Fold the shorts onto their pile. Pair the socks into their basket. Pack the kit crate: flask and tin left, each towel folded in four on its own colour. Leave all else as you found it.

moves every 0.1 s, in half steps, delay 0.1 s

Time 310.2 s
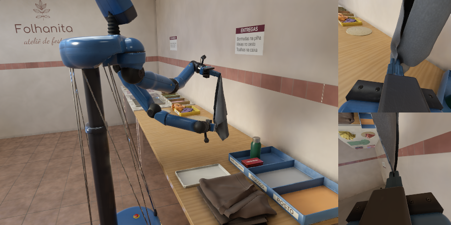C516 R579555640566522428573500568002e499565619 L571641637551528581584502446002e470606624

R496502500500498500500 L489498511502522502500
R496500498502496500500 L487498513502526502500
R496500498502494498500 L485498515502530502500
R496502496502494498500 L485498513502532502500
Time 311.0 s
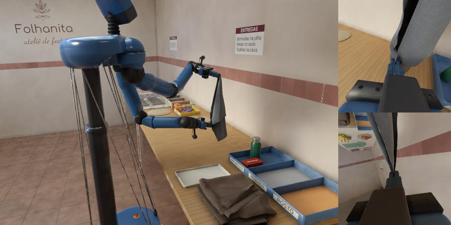C516 R578556639572523434568497573002e497573617 L566641643578530554556505417002e444621640

R494500496504492498500 L483498517502530502500
R494500496504492498500 L483498519502526502500
R494498494506490496500 L485496519506522504500
R495500492508490497500 L487494519510516507500
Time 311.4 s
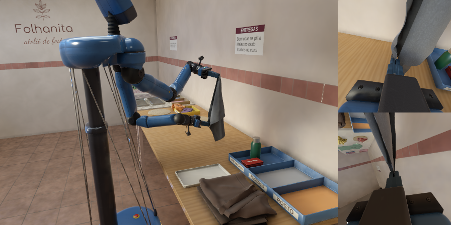C516 R577556639576524439564494577002e495578615 L562640647588531536535507407002e432624646

R495500492510490497500 L487492519512514507500
R491500491512488497500 L485490521512512507500
R489500491514486497500 L483490521511512509500
R487498489516486497500 L483488521511512509500
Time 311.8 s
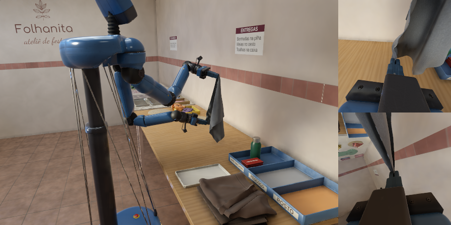C516 R576556637581526448556486581002e493585612 L558639651590534528524516404002e427625648

R487498487518486495500 L483488523512510507500
R489500487518484495500 L480486525512510507500
R489500485518484495500 L482486525510510507500
R487500485518484495500 L483488523510512507500
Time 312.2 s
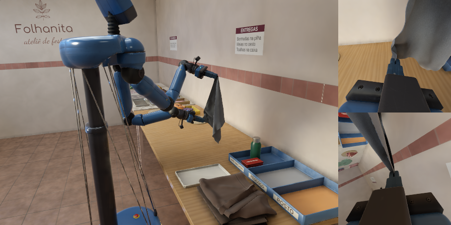C516 R573556635588530462546473585002e490592607 L554636657590537523514525404002e423625649

R485500485518484495500 L480486525512512507500
R485500485518484495500 L478486527512510507500
R485500487518484497500 L480486527511512509500
R485500487516486497500 L482484527511512509500
